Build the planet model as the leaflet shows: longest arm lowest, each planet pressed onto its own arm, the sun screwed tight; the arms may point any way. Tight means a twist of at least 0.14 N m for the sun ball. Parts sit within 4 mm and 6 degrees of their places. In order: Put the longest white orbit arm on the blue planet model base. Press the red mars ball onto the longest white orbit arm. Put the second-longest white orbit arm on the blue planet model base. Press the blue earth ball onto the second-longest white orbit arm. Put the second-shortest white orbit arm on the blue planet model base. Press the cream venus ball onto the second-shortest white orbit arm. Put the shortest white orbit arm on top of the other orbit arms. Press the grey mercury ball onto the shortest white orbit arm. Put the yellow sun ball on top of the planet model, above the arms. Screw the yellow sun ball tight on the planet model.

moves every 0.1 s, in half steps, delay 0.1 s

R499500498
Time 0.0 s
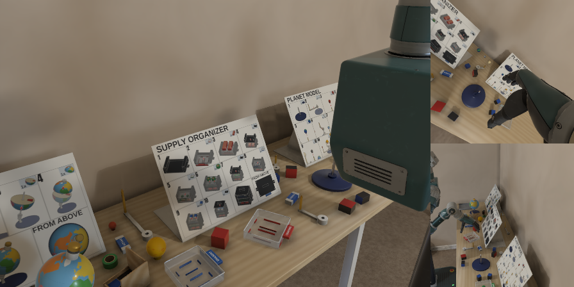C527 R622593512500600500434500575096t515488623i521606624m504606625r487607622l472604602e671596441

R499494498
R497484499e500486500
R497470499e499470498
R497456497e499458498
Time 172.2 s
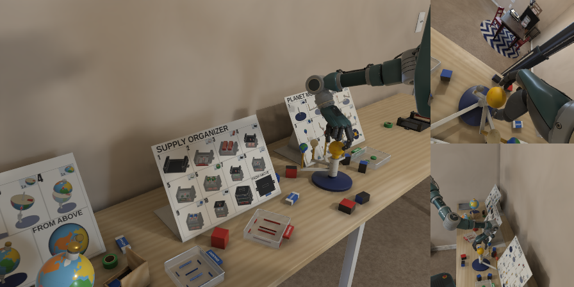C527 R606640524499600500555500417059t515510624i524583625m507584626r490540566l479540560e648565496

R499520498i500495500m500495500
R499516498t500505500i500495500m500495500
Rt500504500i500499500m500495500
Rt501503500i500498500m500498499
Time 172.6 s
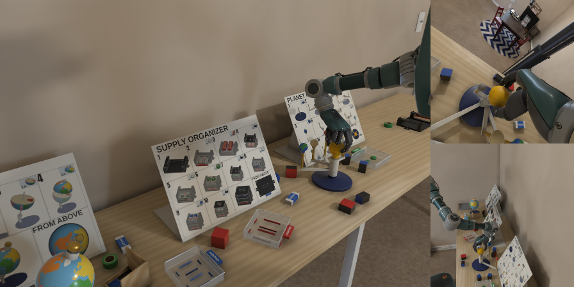C527 R606643524500600500555500417049t515515624i524579625m507579626r490540566l479540560e646567495

Rt501510499i499494499m500495498r500500498l500500498
Rt502518497i499491499m499492498r500500497
R501500497502506499500t502519497i499490499m499490498r500500497l501500497
R501500497502544499500t502520497i499489499m500489498r500500497
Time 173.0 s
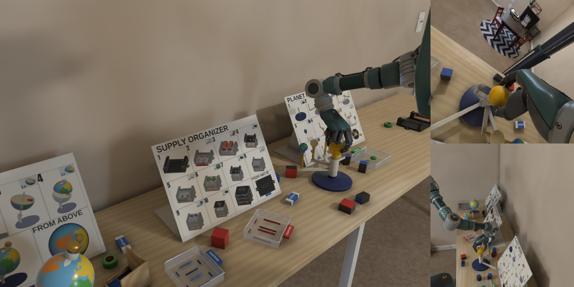C527 R606643525500600500555500416046t515517624i524578625m506578625r490540564l479540558e646567495

R501500497500584500500r500500497l501500498
R501500497501604502500t502519496i499488498r500500497l500500498
R503500495501608502500r500500497l500500498
R503500495500608500500
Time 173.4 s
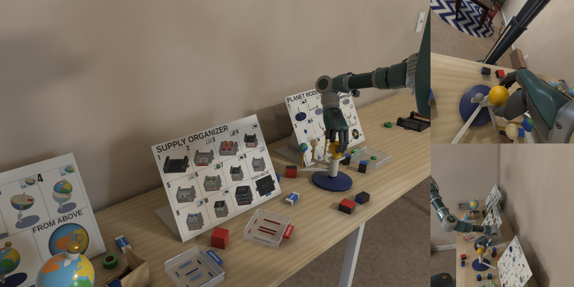C527 R606643525500600501498501400046t515517624i524578625m506577625r490540560l479540555e651567493

R501502496500608500500t502521496i499490499r500501497l500501498
R501502496500608500500
R501500496501608502500
R502502493501608502500m500491498r499501499l500501498
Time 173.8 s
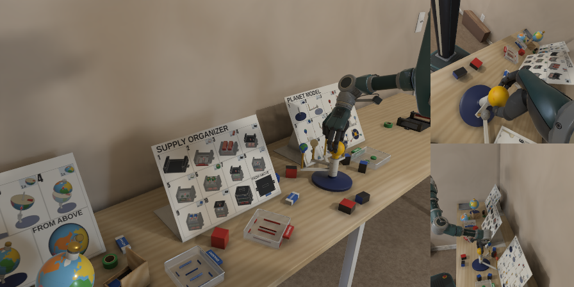C527 R607643525501600500428501431046t515516624i524577625m506576625r490541557l479541553e665567485

R502502493501608502500
R500502494500602500500
R500502494500594500500t503521496r500502499
R500502492500588500500e533514437
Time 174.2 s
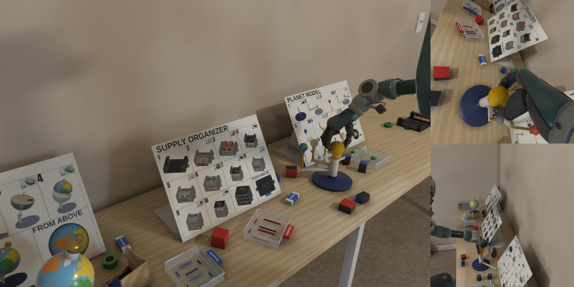C527 R607643525501600500400501500045t514516624i524577625m506576625r490542557l478542551e680565472

R498502492500588500500e514550416
R498500492501588502500e491576402
R498500492501590502500e465594394
R496502495500592500500e431606392
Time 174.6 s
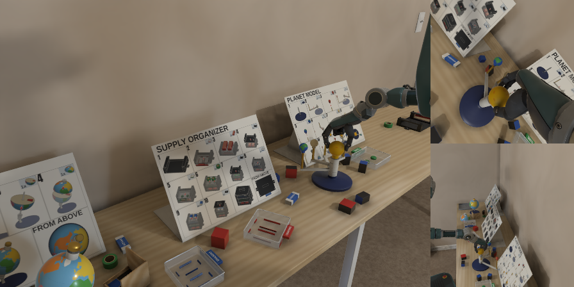C527 R607643524499600500420500560045t513517624i524577626m506577625r490543556l478542551e683574456

R497502497499598498500t506521496
R497502497499606498500
R494502495499608498500e369576436
R494502495499608498500e406542487
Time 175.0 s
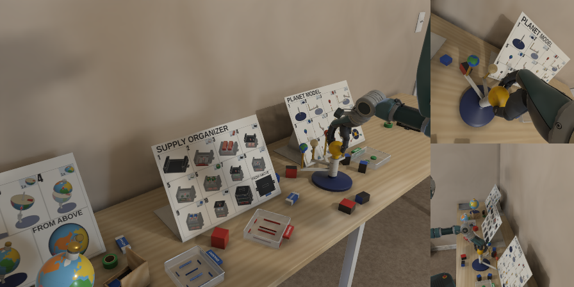C527 R607643524499600500481500598045t514517624i524577626m506577625r490543556l478542551e663596434

R495502497500608500500e430524524
R495502497500610500500e430518543
R496502499499610498500e418516553
R496502499499608498500t504520496i498489498e414510560
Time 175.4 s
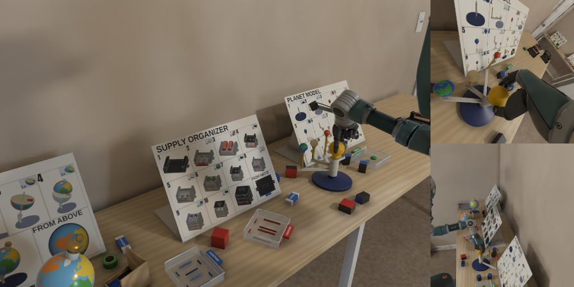C527 R607643524499600500557500582045t515517624i524577626m506577625r490543556l478542551e646602435

R496502501499608498500e402504556
R496502501498606501500e390498549
R496502499498572501500
R496502499499530498500
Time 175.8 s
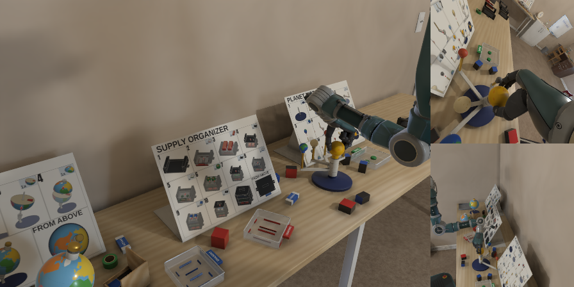C527 R607643524499600500598501521045t514517624i523577625m506577625r490543556l478542551e626604445

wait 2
Rt502512498i499493499m500494499
Rt500502500i500499500m500499500
Rt500499500i500501500m500501500
Rt500499500i500501500m500501500
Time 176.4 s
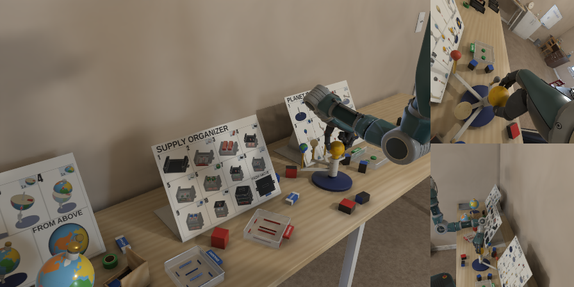C527 R607643524500600500599500515046t514517624i523578625m506577625r490543556l478542551e621603447

Rt500498500i500502500m500502500
R499500498t501497500i500502500m500502500
Rt501494500i500505500m501505500r500498502l500499502
Rt501496500i500503500r500497504l500499503
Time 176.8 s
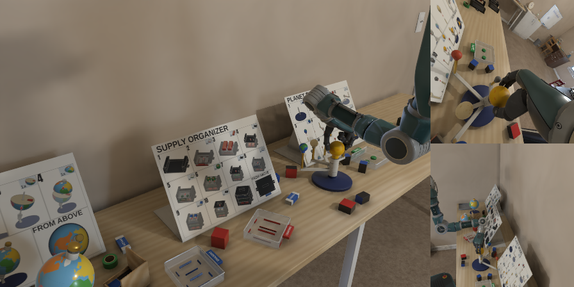C527 R606644524500600500599500515052t514514624i523581625m506580625r490543556l478542551e621603447

Rr500498506l501497504
Rm499500500l501499505
R501494497m500499500
R501482497m500499500r500500502l500500503
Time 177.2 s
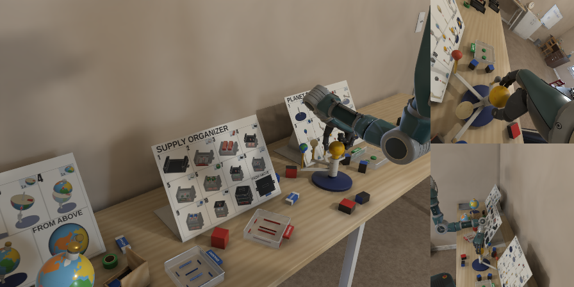C527 R606644524500600500599500515059t515510624i523584625m506584625r490540562l479539556e621603447

R501476497500484500500r500500502
R501484497500444500500r500500502l500500502
R501494496500408500500r500500502
R503498495501394502500r500500502e626488475
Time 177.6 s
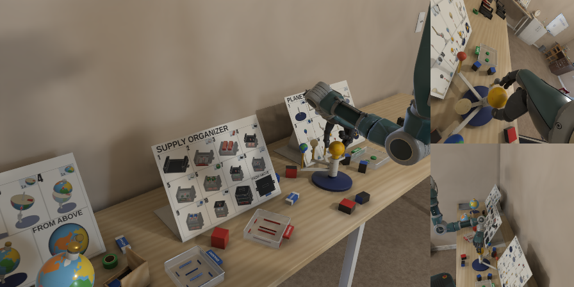C527 R606640525500600500595500532059t515510624i523584625m506583625r490540564l478539559e627604446

R501498497501392502500e636474485
R499500498500392500500e637458495
R499500496500392500500e636442508
R499498496501392502500e635424523
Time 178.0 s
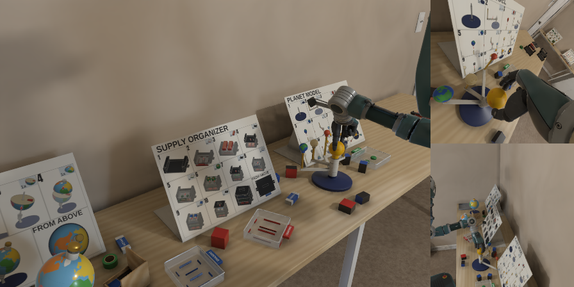C527 R607640524501600500544500590059t515510624i523584625m506583625r490540566l478539560e654599442

R499498498501392502500e627404544
R499498498501394502500e614382569
R500498500501398502500
R500496500499410503500
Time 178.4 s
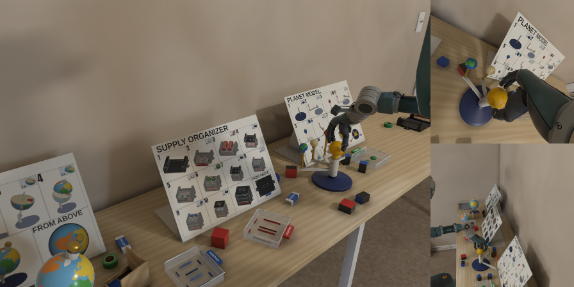C527 R607641524501600500467500594059t515510624i523584625m506583625r490540566l478539560e680579451

R497496499499422503500e531376599
R497498499499434503500e506398586
R497498499501448502500e491410578
R500496500501460502500e479412580
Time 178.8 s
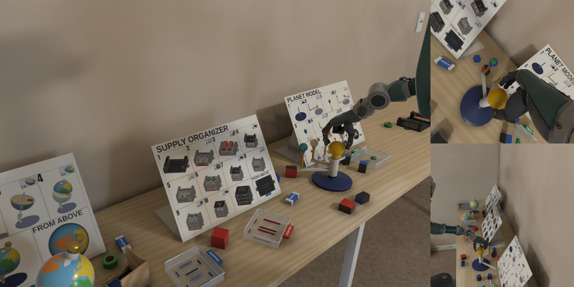C527 R607641524501600500420501559059t515510624i523584625m506583625r490540566l478539560e688555471

R500498500500466500500e472424572
R501500502500468500500e478460543
R500498500500466500500e494510502
R499496496500458500500e505560469
